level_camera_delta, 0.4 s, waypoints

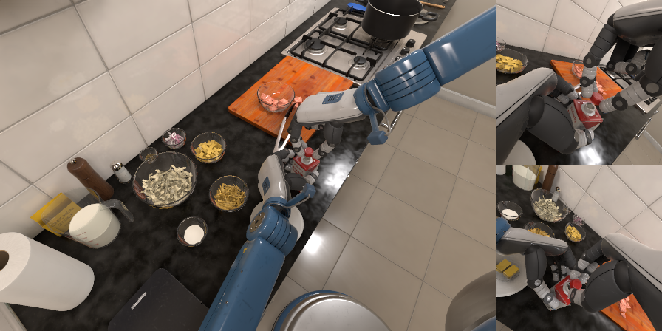R 161 526 416, 1 100 -1, -87 1 50, 18, tips 21 45 177, 34 83 178, 9 86 178, -15 61 79, -31 60 72. L 161 601 415, 72 46 51, 58 0 -82, 47, tips 23 -30 177, 30 -99 179, 6 -99 179, -17 -99 172, -40 -93 155. Camera 693, 0 82 57, 100 0 0

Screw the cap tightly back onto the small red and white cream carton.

R493516504490500483484t502512497i498494498m500496498r500500500l501499501 L500499501500499499486t502457487i499528492m501515495r500504500
